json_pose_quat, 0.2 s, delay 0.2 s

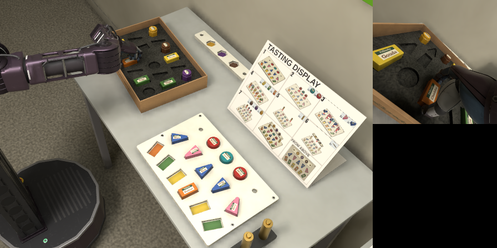R 546 -1 40, 0 0 -100, 100 -9 0, 56, tips 13 4 104, 20 73 105, 5 73 105, -8 34 56, -17 33 50. Base. Camera 82 -1121 1119, 34 52 -78, 83 -55 0
{"arm": {"position": [0.546, -0.001, 0.040], "rotation": [0.000, 0.739, 0.674, -0.001], "gripper": 0.056, "thumb": [0.013, 0.004, 0.104], "index": [0.020, 0.073, 0.105], "middle": [0.005, 0.073, 0.105], "ring": [-0.008, 0.034, 0.056], "little": [-0.017, 0.033, 0.050]}, "base": [0.000, 0.000, 0.000]}

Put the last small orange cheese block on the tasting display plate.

{"arm": {"position": [0.546, -0.001, 0.047], "gripper": 0.038, "thumb": [0.014, 0.025, 0.102], "index": [0.019, 0.062, 0.104], "middle": [0.005, 0.062, 0.103], "ring": [-0.008, 0.034, 0.053], "little": [-0.017, 0.033, 0.048]}}
